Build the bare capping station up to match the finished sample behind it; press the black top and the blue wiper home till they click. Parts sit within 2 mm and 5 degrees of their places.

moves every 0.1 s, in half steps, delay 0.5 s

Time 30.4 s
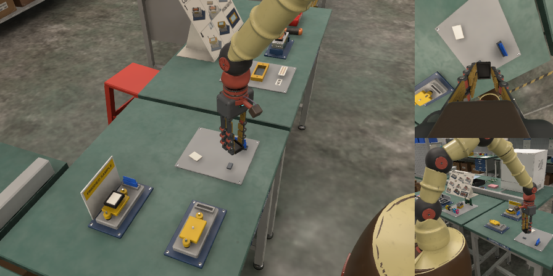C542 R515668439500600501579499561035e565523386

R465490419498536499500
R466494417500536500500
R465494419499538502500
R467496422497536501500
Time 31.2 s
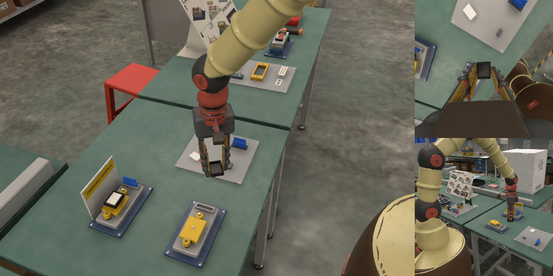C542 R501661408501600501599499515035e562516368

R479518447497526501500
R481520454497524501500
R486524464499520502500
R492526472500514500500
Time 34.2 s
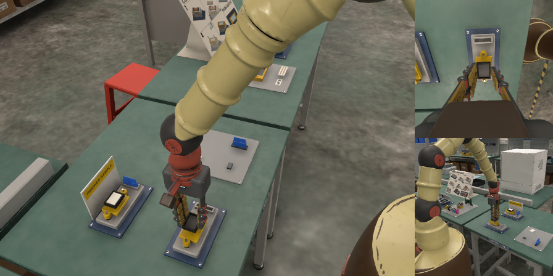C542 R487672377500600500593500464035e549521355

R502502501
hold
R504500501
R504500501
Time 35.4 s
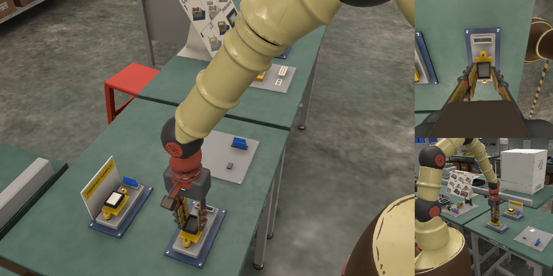C542 R487674377500600500593500463035e548523356

hold
hold
hold
R504500501
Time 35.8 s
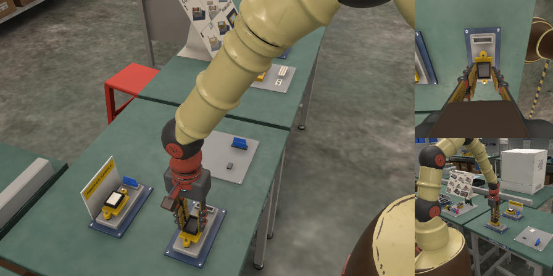C542 R487675377500600500593500463035e548523356

hold
R504502501
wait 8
R504500501
R504498501
R504496501
R504494501
hold
R504492501
hold
hold
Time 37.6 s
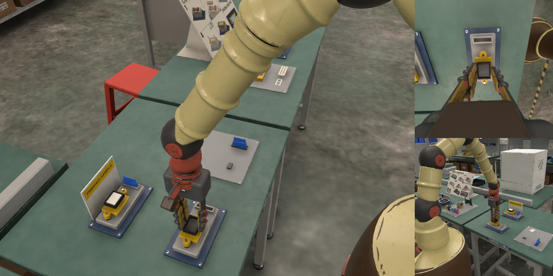C542 R487675377500600500593500463035e548523356

hold
hold
hold
hold
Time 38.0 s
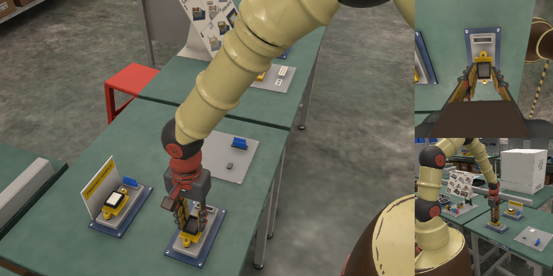C542 R487675377500600500593500463035e548523356

hold
hold
R502498501
hold
R502500501
R502500501
R502500501
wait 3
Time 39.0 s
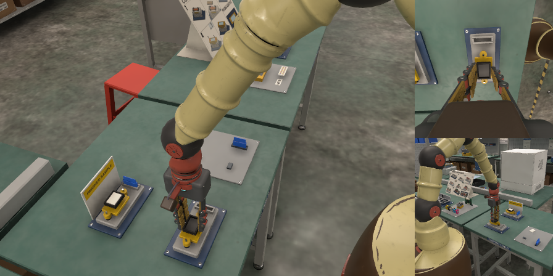C542 R487675377500600500593500464035e548523356

hold
R502500501500500500514
R502500501500500500510
hold
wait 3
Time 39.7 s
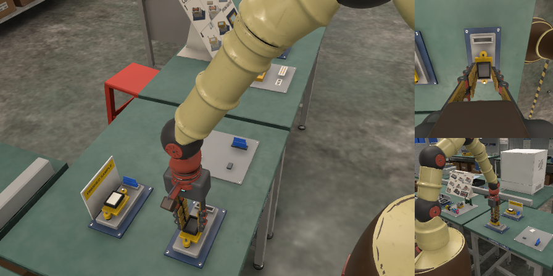C542 R487675377500600500593500464035e548523356

hold
hold
hold
hold
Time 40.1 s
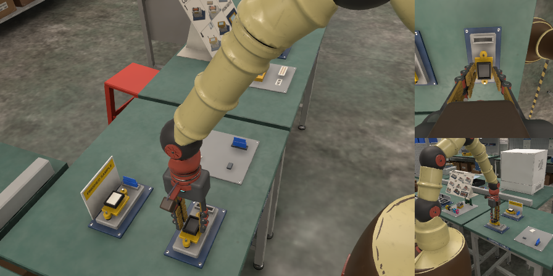C542 R487676377500600500593500464044e547523356

R504494501
R502490501
R502484501
R502478501
R504474501
R504474501
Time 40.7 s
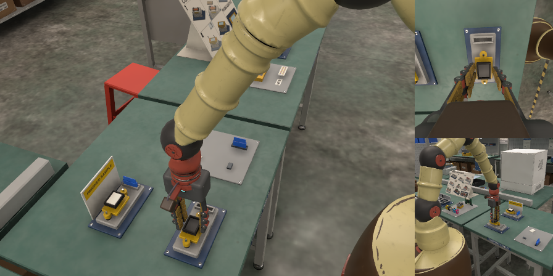C542 R487676377500600500593500464045e548523356

R504478501
R502482501
R502488501
R502494501
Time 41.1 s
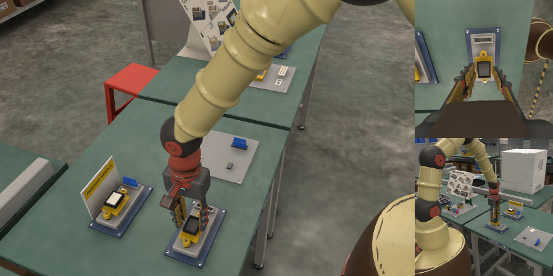C542 R487673377500600500593500464045e549522356

hold
hold
hold
R504494501500500500493
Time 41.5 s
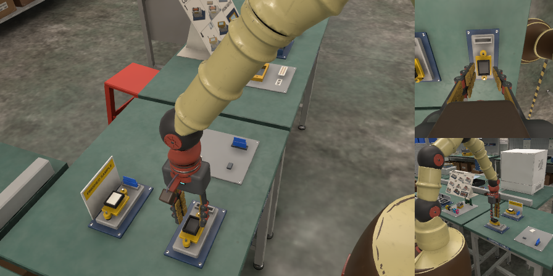C542 R487670377500600500593500464045e551519355

R504490506
R506486513500496500500
R506484519500492500500
R508484528500488500500
R507484538500484500500
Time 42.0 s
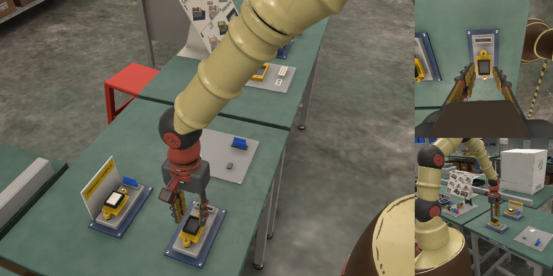C542 R487669377500600500593500464045e551519355

R504484546500480500500
R502486551500476500500
R503488556502474501500
R504492560502470501500
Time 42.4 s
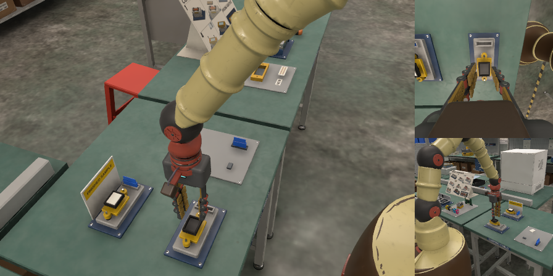C542 R487667380500600500594500467038e552518356

R501492568500468500500
R501496574500466500500
R500500576500466500500
R500502578502464501500
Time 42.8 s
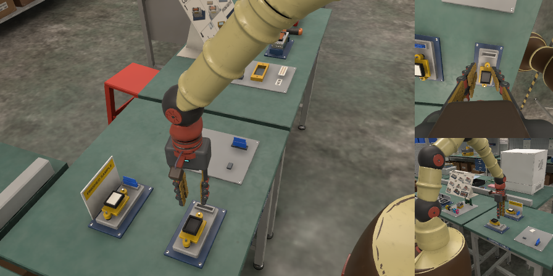C542 R488664390500600500598500482038e554518360

R501504582502464501500
R500506584502464501500
R501508582502464501500
R500510578502464501500
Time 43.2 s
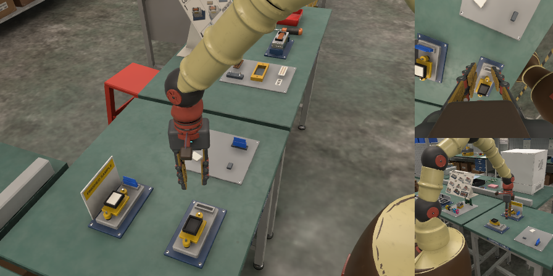C542 R488664404500600500600500506038e553520367

R499514573502464501500
R499518569502466501500
R498522565502468501500
R498526558502470501500
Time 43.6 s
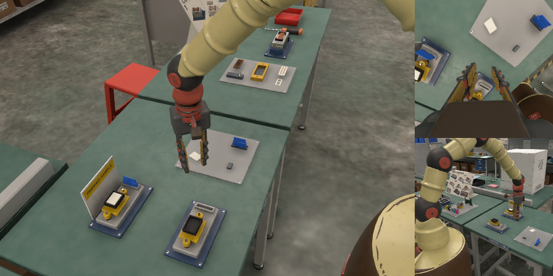C542 R487665421500600500595500532038e552525375

R497530547502472501500
R498534539502474501500
R498534531502478501500
R498532520500484500500
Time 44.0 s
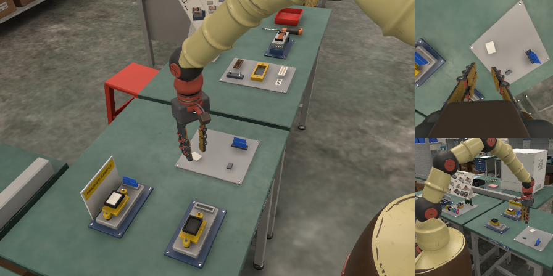C542 R486669436500600500584500555038e550532384

R499528510502490501500
R501522504
R502514501
R502506501
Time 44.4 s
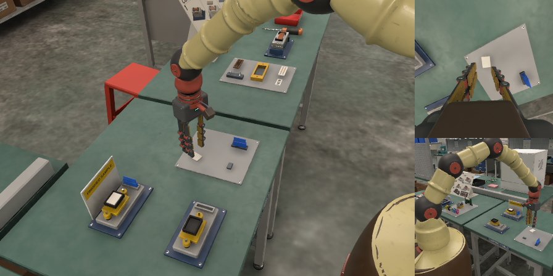C542 R485675446500600500573500569038e548540392

R502502501
hold
hold
hold
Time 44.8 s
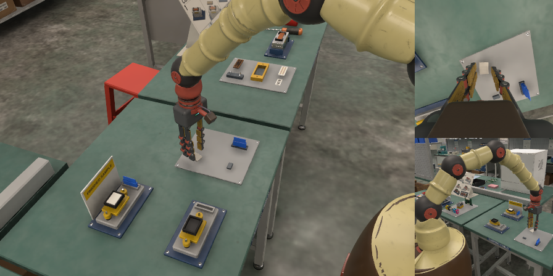C542 R485683449500600500567499575038e546545395

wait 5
R501496496
hold
hold
hold
hold
R501498498
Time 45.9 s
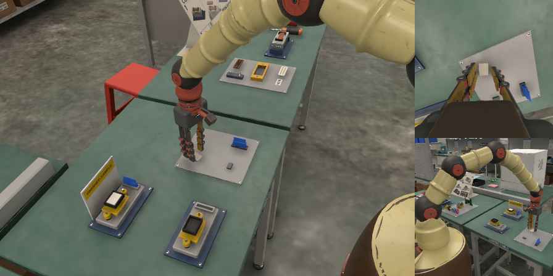C542 R485684449500600501567499574038e545546395

R501500498
R503502497
R503504497
R503506497
R503506499
R503504499
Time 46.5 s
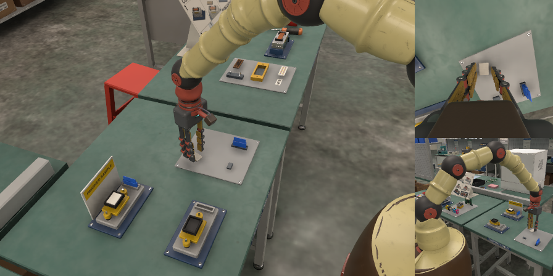C542 R485684449500600501567499574038e545546395

R501502498
R501500498
hold
hold
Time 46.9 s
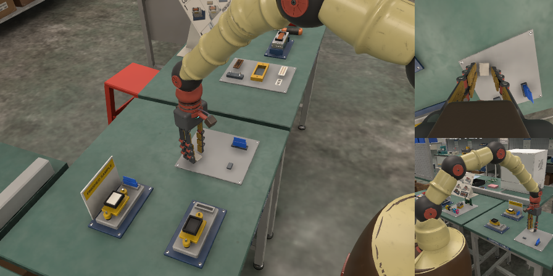C542 R485685448500600501567499574038e545547395

R503498499
hold
hold
hold
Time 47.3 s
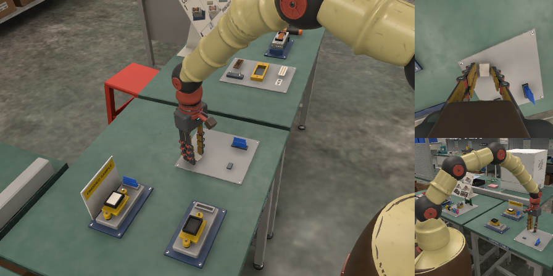C542 R485686448500600501567499574038e545547395

hold
hold
R502496501499500502485
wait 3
R503496499
hold
hold
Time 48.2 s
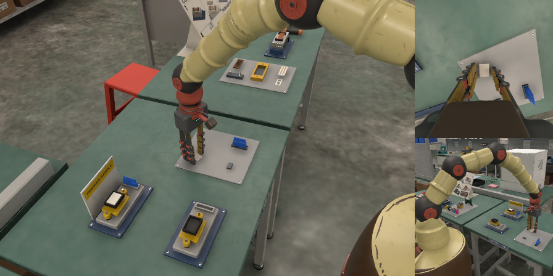C542 R485687448500600501567500574038e545547395

R502496501500500500494
hold
hold
hold
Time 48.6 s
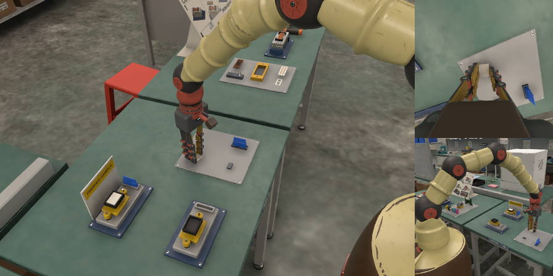C542 R485687448499600500567500574027e545547396

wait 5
R501494498
R501490496
R501480496
R503472497500502500500
R502460492500508500500
R502456486500514500500
